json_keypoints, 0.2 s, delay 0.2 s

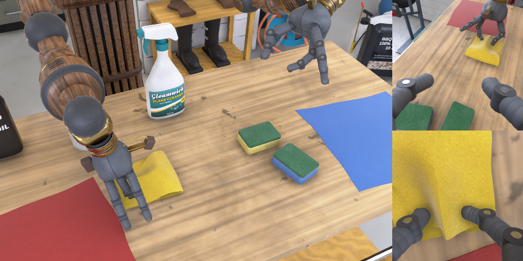R 735 -129 22, 3 24 -97, 99 -11 0, 32, tips 0 -38 145, 23 101 130, 0 11 146, -23 102 129. L 713 238 252, 33 -82 -47, -93 -37 -2, 50, tips 0 35 145, 23 -102 129, 0 -33 146, -23 -102 129. Camera 1283 -208 706, -66 29 -69, 40 92 0
{"right": {"points": [731.6, -158.4, 138.2, 708.9, -126.6, 21.8, 760.4, -132.2, 21.7], "thumb": [0.0, -38.3, 144.8], "index": [23.0, 101.5, 130.3], "middle": [0.0, 11.2, 146.4], "ring": [-23.0, 102.3, 129.2]}, "left": {"points": [673.2, 336.5, 307.9, 680.1, 225.2, 251.3, 745.6, 251.0, 252.4], "thumb": [0.0, 35.1, 144.7], "index": [23.0, -102.3, 129.3], "middle": [0.0, -33.0, 146.2], "ring": [-23.0, -102.3, 129.3]}}

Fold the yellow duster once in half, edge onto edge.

{"right": {"points": [731.3, -158.3, 133.7, 724.2, -128.4, 17.3, 744.1, -130.6, 17.2], "thumb": [0.0, -15.8, 139.9], "index": [23.0, 98.5, 133.3], "middle": [0.0, -19.0, 130.5], "ring": [-23.0, 96.3, 134.2]}, "left": {"points": [674.1, 336.4, 307.4, 681.1, 225.2, 250.7, 746.4, 250.9, 251.7], "thumb": [0.0, 34.7, 144.6], "index": [23.0, -102.3, 129.4], "middle": [0.0, -33.3, 145.9], "ring": [-23.0, -102.3, 129.4]}}
